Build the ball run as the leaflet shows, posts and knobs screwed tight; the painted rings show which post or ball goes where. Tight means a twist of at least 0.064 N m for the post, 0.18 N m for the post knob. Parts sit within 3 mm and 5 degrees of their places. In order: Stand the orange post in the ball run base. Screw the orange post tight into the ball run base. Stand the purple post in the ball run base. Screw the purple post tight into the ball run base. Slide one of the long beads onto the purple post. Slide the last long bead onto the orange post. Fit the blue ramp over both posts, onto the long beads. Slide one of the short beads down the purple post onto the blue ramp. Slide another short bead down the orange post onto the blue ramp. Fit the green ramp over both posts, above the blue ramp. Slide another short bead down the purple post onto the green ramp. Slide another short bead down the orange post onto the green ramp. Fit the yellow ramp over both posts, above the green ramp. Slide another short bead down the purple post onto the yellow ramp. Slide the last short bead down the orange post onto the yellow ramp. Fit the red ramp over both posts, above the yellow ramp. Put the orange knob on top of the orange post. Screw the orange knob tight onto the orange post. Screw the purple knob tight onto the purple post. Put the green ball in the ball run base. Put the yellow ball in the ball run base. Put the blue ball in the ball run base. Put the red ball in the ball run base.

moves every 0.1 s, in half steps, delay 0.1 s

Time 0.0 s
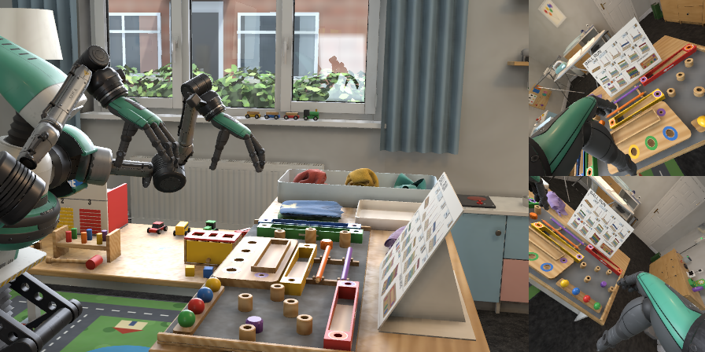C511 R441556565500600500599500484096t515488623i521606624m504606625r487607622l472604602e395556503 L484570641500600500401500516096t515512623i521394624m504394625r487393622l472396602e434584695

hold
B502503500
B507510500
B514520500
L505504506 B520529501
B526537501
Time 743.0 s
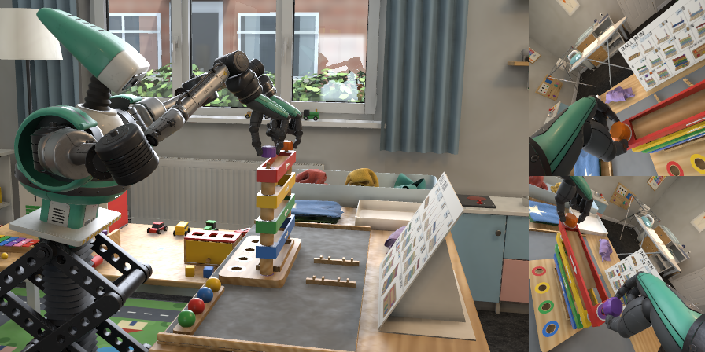C511 R504556616500600500590500544018t516523624i515568625m507545563r490543556l478542551e437549551 L518561685500600501400500507019t515477624i515431626m507456565r490459559l479460553e452531761

Lm500499499
Lr500499499
Lt500491498m500499499
Lm500500499r500499499l500499499
Li501508498
Lt500490498i501509498
Lr499499499
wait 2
Lt501490498i502510498m500500501r500500501l500500501
Lt500502500i500498500m500500502r500501502
Lt500505500i500495500m500500503r500501502l500501502
Lr500501502l501501502
Lm500500502r500500502
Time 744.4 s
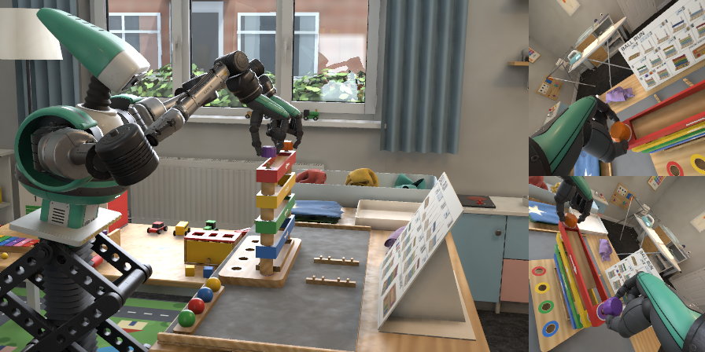C511 R504556616500600500590500544018t516523624i515568625m507545563r490543556l478542551e437549551 L518561685500600501400500507022t515479624i515429625m507455565r490458558l478458552e452531761

Lm500500502r500500502l501500502
hold
Lt500495500i500505500m500500502r500500501
Lt501488498i501512498r500500501
Lt501483497i502517497
Lt497484497i502516497l500500501
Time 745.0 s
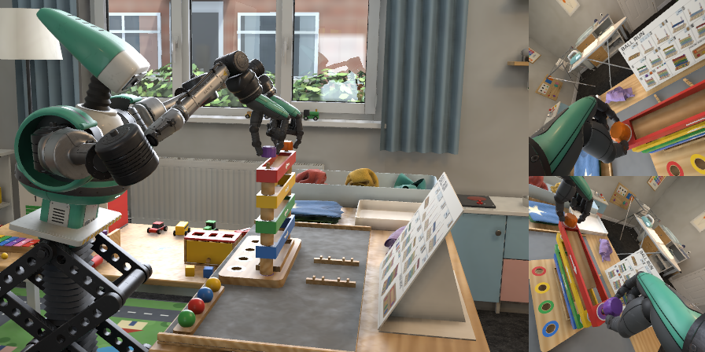C511 R504556616500600500590500544018t516523624i515568625m507545563r490543556l478542551e437549551 L518561685500600501400500507020t515478624i515430625m507455569r490458561l479459555e452531761

Li503515496r500500501
Lt496485497m500500501
Lt497484497i504516496
Lt497482497i505516496
Lt497481497i504516496
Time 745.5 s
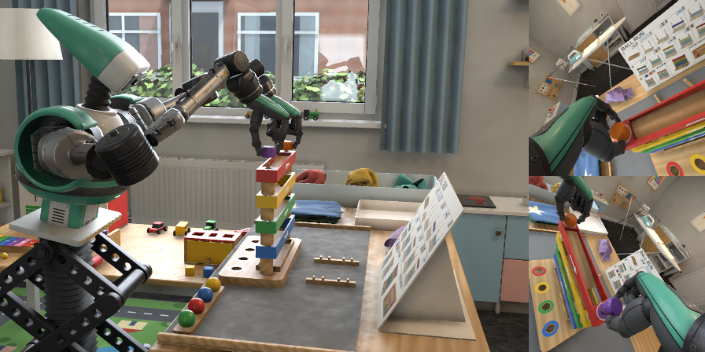C511 R504556616500600500590500544018t516523624i515568625m507545563r490543556l478542551e437549551 L518561684500600501400500507018t510477624i518432625m507455570r490458562l478459556e452531761

Lt499481497i503517495
Lt501481498i501517496
Lt503481498i499517496
Lt496497500i503502500
Lt496500500i504498500
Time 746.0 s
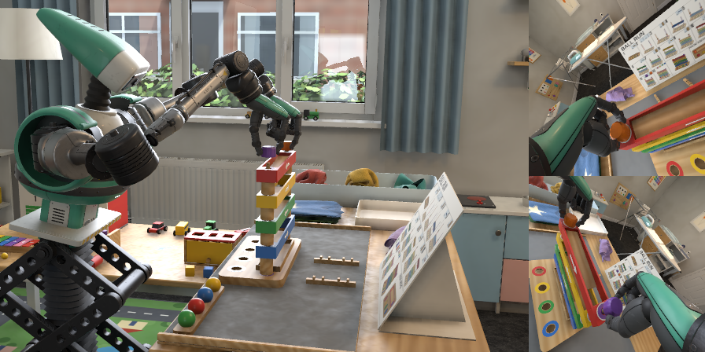C511 R504556616500600500590500544018t516523624i515568625m507545563r490543556l478542551e437549551 L518561685500600501400500507008t499470624i531439625m507455570r490458562l478459556e452531761

Lt495502500i503496500
Lt500504500i501495500
Lt507508500i493492500
Lt515510500i486491500
Lt517508500i483493500
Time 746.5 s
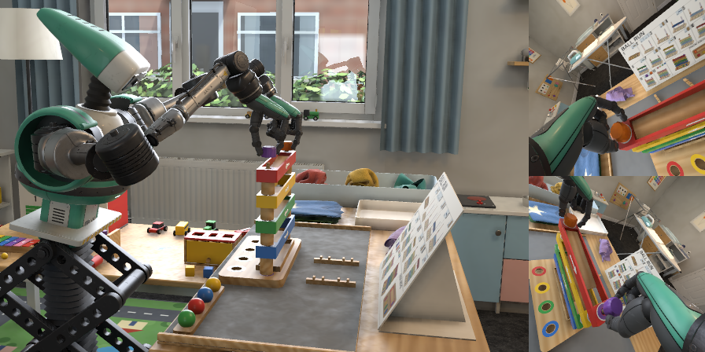C511 R504556616500600500590500544018t516523624i515568625m507545563r490543556l478542551e437549551 L518561685500600501400500507014t497474624i532433625m507455570r490458562l478459556e452531761

Lt513502499i489499499
Lt507493499i495507499
Lt503485498i500515498
Lt502484497i501516497
Lt498485497i502514497
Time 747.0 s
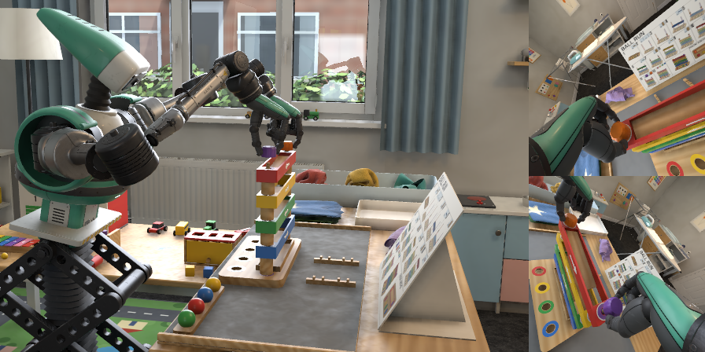C511 R504556616500600500590500544018t516523624i515568625m507545563r490543556l478542551e437549551 L518561685500600501400500507019t515477624i516432625m507455570r490458562l478459556e452531761

Lt497485497i503514496
Lt496484497i504515496
Lt496483497i504515496
Lt497482497i505516496
Lt498481497i504517496
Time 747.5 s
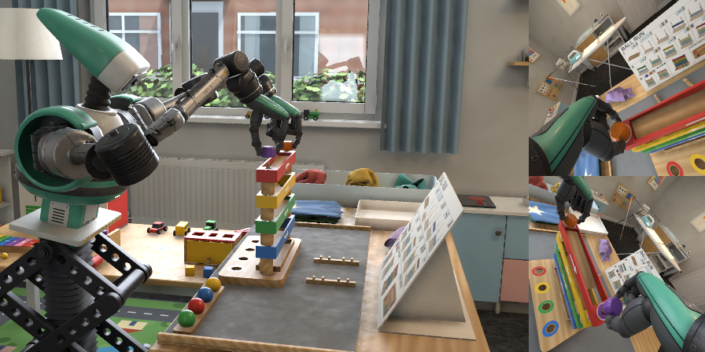C511 R504556616500600500590500544018t516523624i515568625m507545563r490543556l478542551e437549551 L518561684500600501400500507017t509476624i520433625m507455570r490458562l478459556e452531761

Lt499481497
Lt502481498i499516496
Lt503482498i497516496
Lt496499500i504500500
Lt495502500i504497500
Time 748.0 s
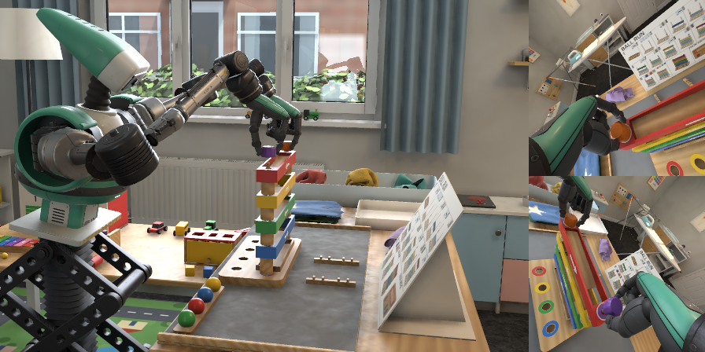C511 R504556616500600500590500544018t516523624i515568625m507545563r490543556l478542551e437549551 L518561685500600501400500507007t498470624i531439625m507455570r490458562l478459556e452531761

Lt497503500i503495500
Lt504506500i498493500
Lt512509500i489491500
Lt518509500i484492500
Lt515505500i485496500
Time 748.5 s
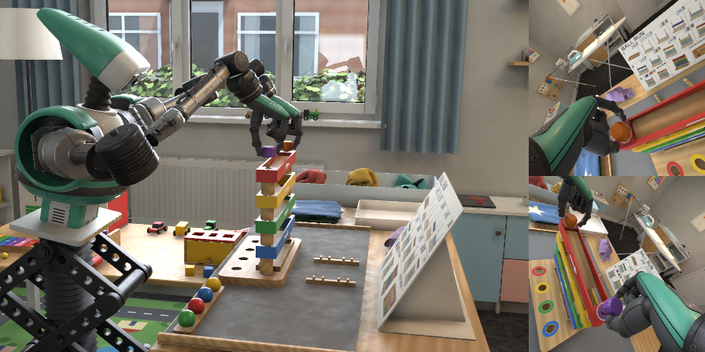C511 R504556616500600500590500544018t516523624i515568625m507545563r490543556l478542551e437549551 L518561685500600501400500507020t503477624i527430626m507455570r490458562l478459556e452531761

Lt509497499i492504499
L503504502t504488498i498512498
Lt502483497i501516497
Lt498485497i502515497
Lt497485497i503515496
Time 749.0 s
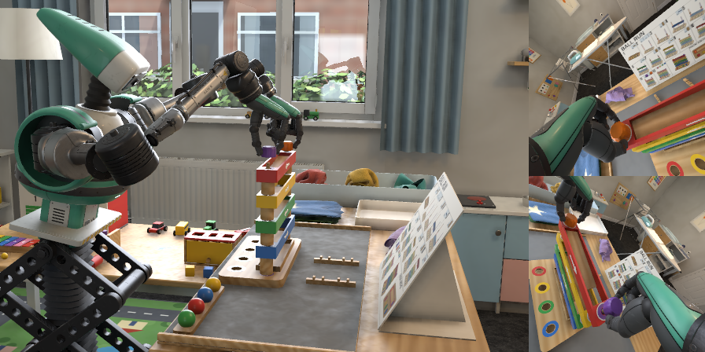C511 R504556616500600500590500544018t516523624i515568625m507545563r490543556l478542551e437549551 L518562685500600501400500507019t515477624i515431625m507455570r490458562l478459556e452531761

Rt499509498 Lt496485497i504515496
Lt497484497i505516496
Lt497482497i504516496
Lt498481497i504516496
Lt499481498i502517496
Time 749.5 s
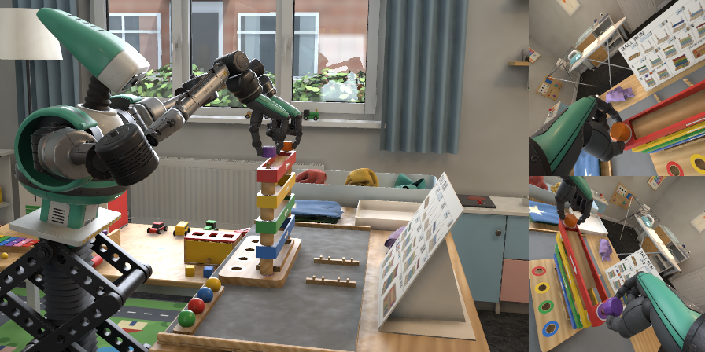C511 R504556616500600500590500544018t514523624i515568625m507545563r490543556l478542551e437549551 L518562685500600501400500507015t505475624i523434625m507455570r490458562l478459556e452531761

Lt501481498i500517496
Lt503481498i498516496
Rt502509498 Lt497498500i504501500
Lt496501500i505498500
Lt496503500i503496500
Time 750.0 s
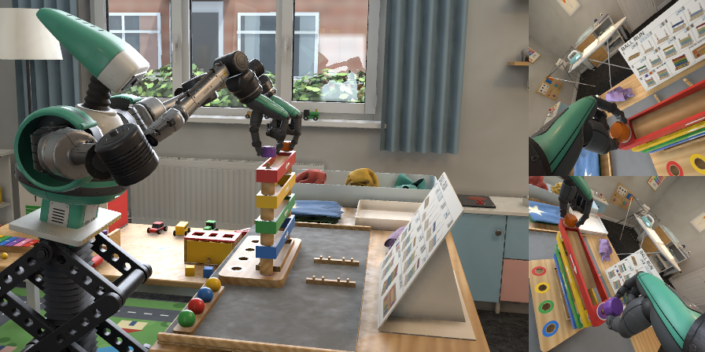C511 R504556616500600500590500544018t514524624i515568625m507545563r490543556l478542551e437549551 L518561685500600501400500507008t497470624i532439625m507455570r490458562l478459556e452531761

Lt501505500i500494500
Lt509508500i492491500
Lt516509500i485491500
L502504501t517507500i484494500
Lt511501499i489501499
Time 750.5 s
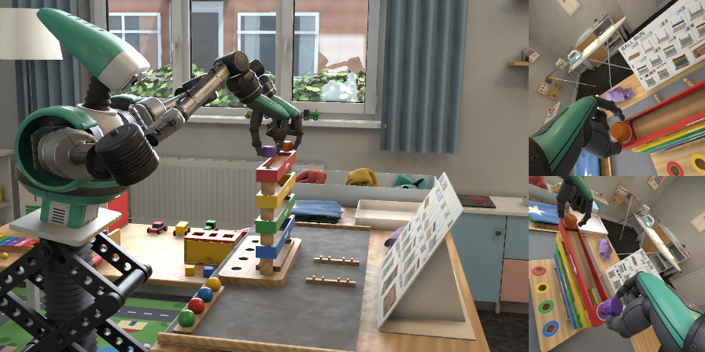C511 R504556616500600500590500544018t515524624i515568625m507545563r490543556l478542551e437549551 L518562685500600501400500507023t507479624i523428626m507455570r490458562l478459556e452531761

Lt506492498i496509498
Lt502485497i500516497
Lt498484497i502516497
hold
Lt497485497i503514496
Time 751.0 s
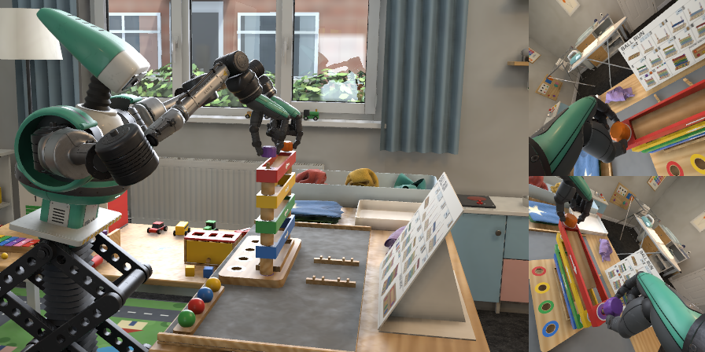C511 R504556616500600500590500544018t515524624i515568625m507545563r490543556l478542551e437549551 L518562685500600501400500507018t513476624i516432625m507455570r490458562l478459556e452531761

Lt497484497i504515496
Lt496483497i505515496
Lt497482497i505516496
Lt498481498i504517496
Lt500481498i502517496
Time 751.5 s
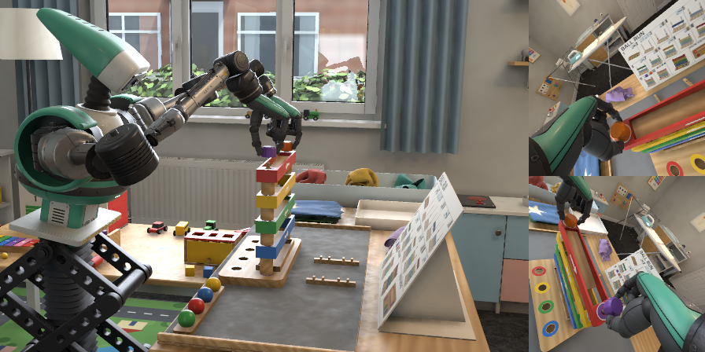C511 R504556616500600500590500544018t515524624i515568625m507545563r490543556l478542551e437549551 L518562685500600501400500507015t506475624i523434625m507455570r490458562l478459556e452531761

Lt502481498i499517496
Lt496497500i503502500
Lt496500500i503499500
Lt496502500i504496500
Lt499503500i502496500
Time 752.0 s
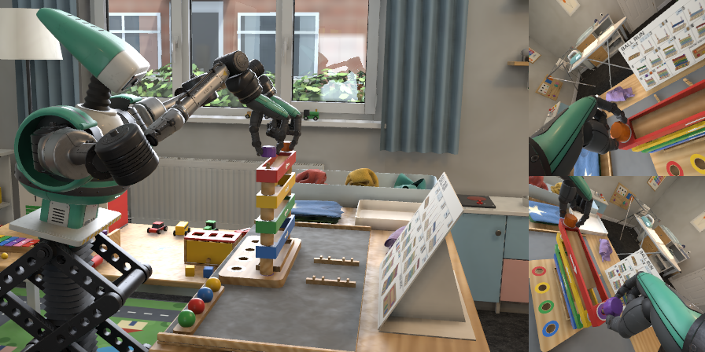C511 R504556616500600500590500544018t515524624i515568625m507545563r490543556l478542551e437549551 L518562685500600501400500507009t495470624i533438625m507455570r490458562l478459556e452531761

Lt505507500i495493500
Lt513509500i487491500
Lt518509500i483492500
Lt514504500i487497500
Lt508495499i494506499
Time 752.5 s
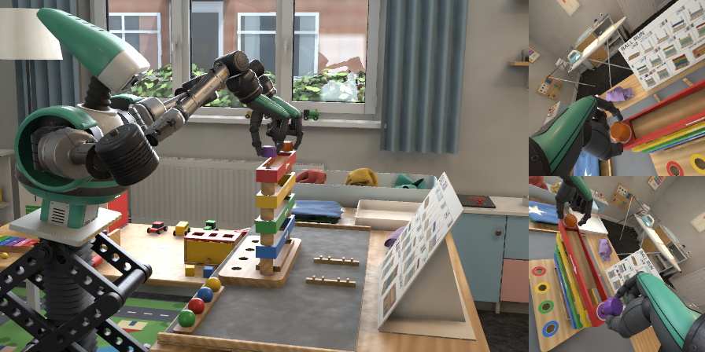C511 R504556616500600500590500544018t515524624i515568625m507545563r490543556l478542551e437549551 L518562685500600501400500507023t507479624i522428626m507455570r490458562l478459556e452531761

Lt503486498i499514498
Lt502483497i501517497
Lt498485496i502515496
Li503515496
Lt496484497i504515496
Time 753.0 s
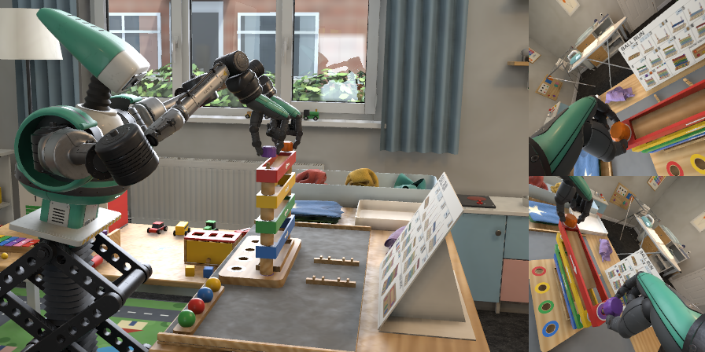C511 R504556616500600500590500544018t515524624i515568625m507545563r490543556l478542551e437549551 L518562685500600501400500507019t514477624i515431625m507455570r490458562l478459556e452531761

Lt496483497i504516496
Lt497482497i505516495
Lt498481497i504517495
Lt499481498i502517496
Lt501481498i499517496
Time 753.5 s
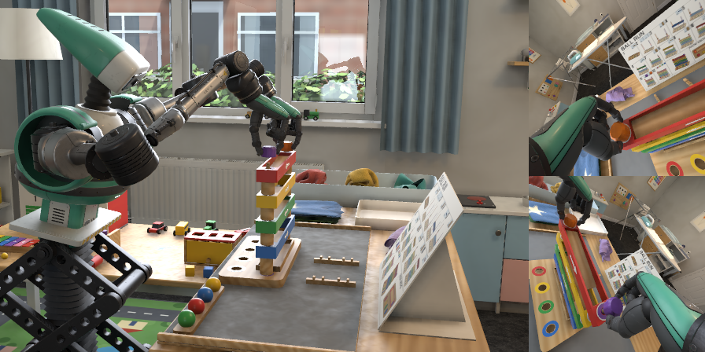C511 R504556616500600500590500544018t515524624i515568625m507545563r490543556l478542551e437549551 L518562685500600501400500507013t503473624i527435625m507455570r490458562l478459556e452531761

Lt503482498
Lt497498500i504501500
Lt496502500i505498500
Lt496503500i504497500
Lt502506500i499494500
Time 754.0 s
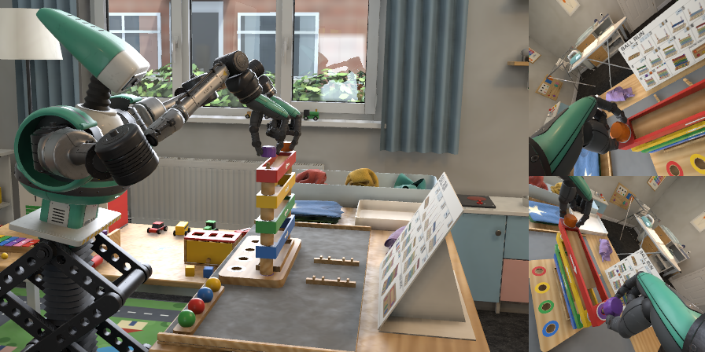C511 R504556616500600500590500544018t515524624i515568625m507545563r490543556l478542551e437549551 L518562685500600501400500507009t495471624i534438625m507455570r490458562l478459556e452531761

Lt510509500i490491500
Lt517509500i484491500
Rt502508499 Lt516507500i484494500
Lt510499499i491502499
Lt505489498i497511498
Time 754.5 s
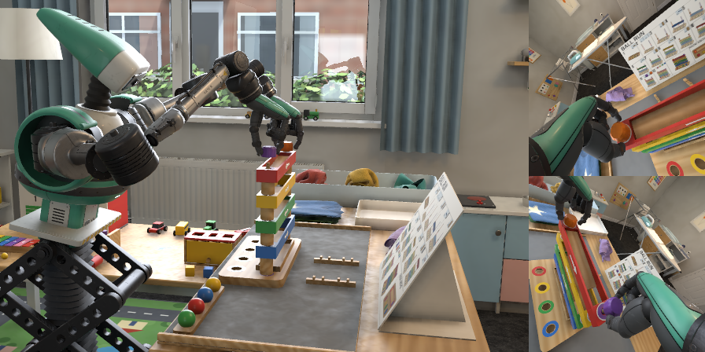C511 R504556616500600500590500544018t515524624i515568625m507545563r490543556l478542551e437549551 L518562685500600501400500507025t511481624i519427626m507455570r490458562l478459556e452531761

Lt502483497i501517497
Lt498485497i502515497
hold
Lt497485497i503515496
L503504502t497484497i505515496
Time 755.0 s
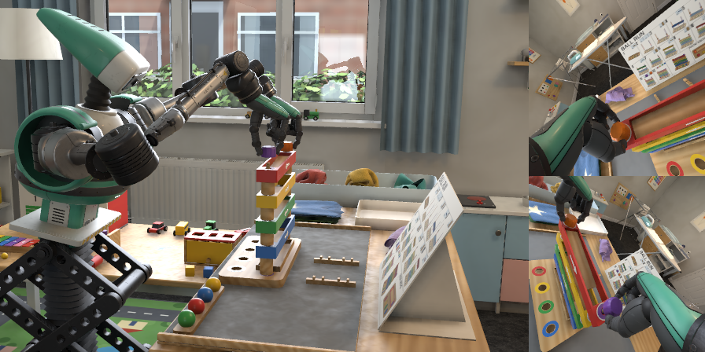C511 R504556616500600500590500544018t516523624i515568625m507545563r490543556l478542551e437549551 L518562685500600501400500507018t513476624i516432625m507455570r490458562l478459556e452531761

Lt496483497i505515496
Lt497482497i505516496
Lt499481498i503517496
Lt500481498i501517496
Lt502481498i498516496
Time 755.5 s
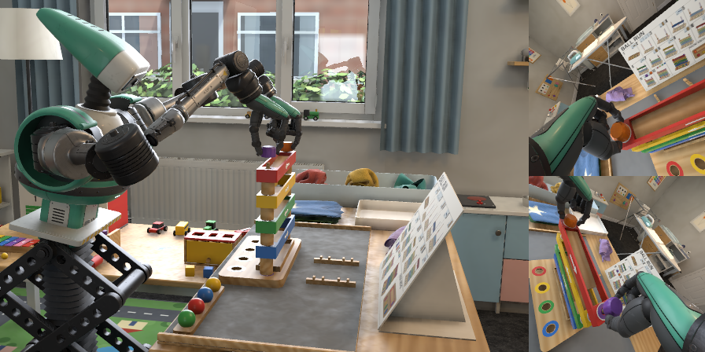C511 R504556616500600500590500544018t516523624i515568625m507545563r490543556l478542551e437549551 L518562685500600501400500507013t503473624i527436625m507455570r490458562l478459556e452531761

Lt496497500i503502500
Lt496501500i504499500
Rt500509498i501492499 Lt496502500i504497500
Lt500504500i501495500
Lt507508500i494492500
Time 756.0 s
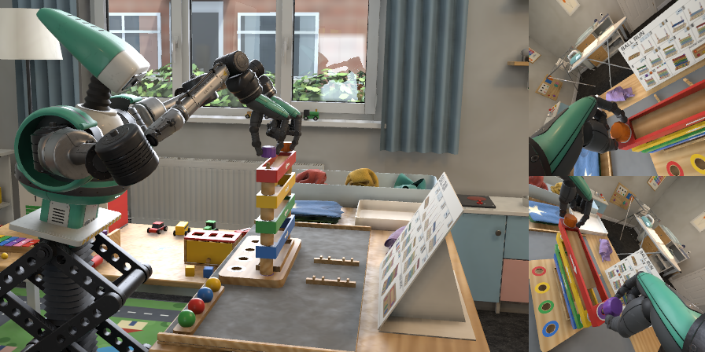C511 R504556616500600500590500544018t516523624i515568625m507545563r490543556l478542551e437549551 L518562685500600501400500507010t495471624i534438625m507455570r490458562l478459556e452531761

Lt515510500i486491500
Lt518508500i484493500
Lt513502499i488499499
Lt507493499i495507499
Lt503485497i500515497
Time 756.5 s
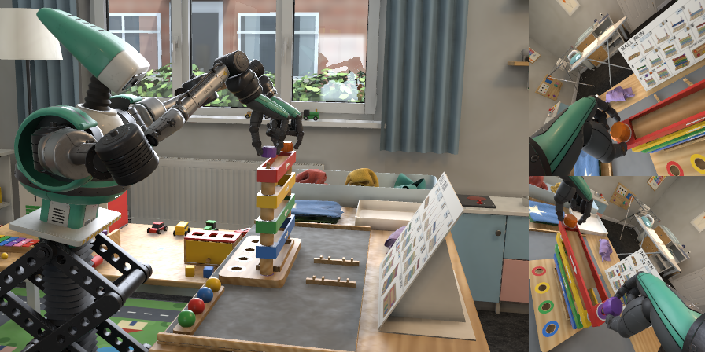C511 R504556616500600500590500544018t516524624i515568626m507545563r490543556l478542551e437549551 L518562685500600501400500507024t513480624i517427625m507455570r490458562l478459556e452531761

Lt501483497i501516497
Lt498485497i502515497
Lt497485497i503515497
Lt496484497i504515496
L503504502t496483497i505516496
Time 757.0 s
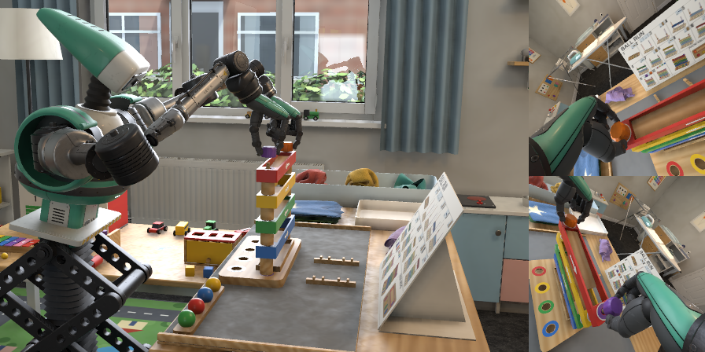C511 R504556616500600500590500544018t516524624i515568626m507545563r490543556l478542551e437549551 L518562685500600501400500507019t513477624i516432625m507455570r490458562l478459556e452531761

Lt496482497i504516495
Lt497481497i503517495
Lt499480497i502517495
Lt501480498i500517496
Li498516496
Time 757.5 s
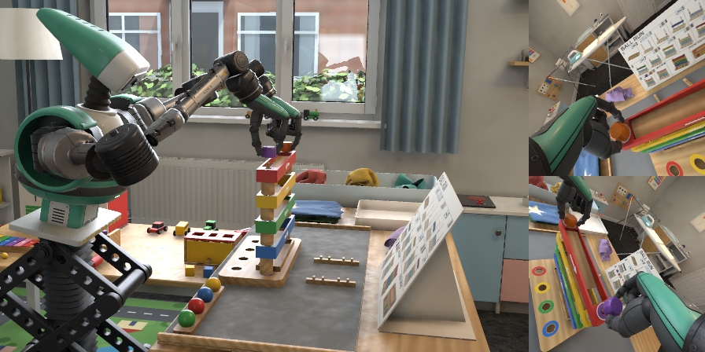C511 R504556616500600500590500544018t516524624i515568626m507545563r490543556l478542551e437549551 L517562684500600501400500507012t502473624i527436625m507455570r490458562l478459556e452531761

Lt496498500i504500500
Lt495502500i504496501
Lt497503500
Lt503506500i497493500
Lt512509500i489491500
